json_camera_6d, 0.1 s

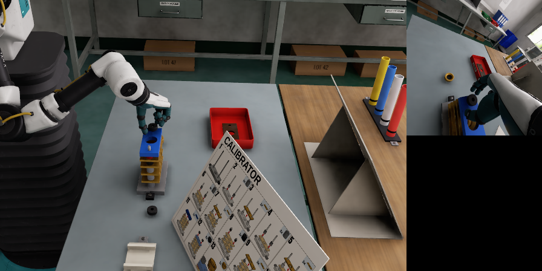R -148 -29 1260, -3 81 58, 63 -44 64, 42, tips 15 18 125, 24 75 126, 6 75 125, -10 40 66, -21 39 60. Base. Camera 1683, 3 -81 -58
{"arm": {"position": [-0.148, -0.029, 1.260], "rotation": [-0.776, -0.386, 0.499, 0.631, -0.438, 0.641], "gripper": 0.042, "thumb": [0.015, 0.018, 0.125], "index": [0.024, 0.075, 0.126], "middle": [0.006, 0.075, 0.125], "ring": [-0.010, 0.040, 0.066], "little": [-0.021, 0.039, 0.060]}, "base": [0.000, 0.000, 0.000]}

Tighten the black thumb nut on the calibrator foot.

{"arm": {"position": [-0.148, -0.030, 1.260], "rotation": [-0.936, -0.228, 0.270, 0.352, -0.538, 0.766], "gripper": 0.042, "thumb": [0.015, 0.018, 0.125], "index": [0.025, 0.076, 0.126], "middle": [0.006, 0.075, 0.125], "ring": [-0.010, 0.040, 0.067], "little": [-0.022, 0.040, 0.059]}, "base": [0.000, 0.000, 0.000]}
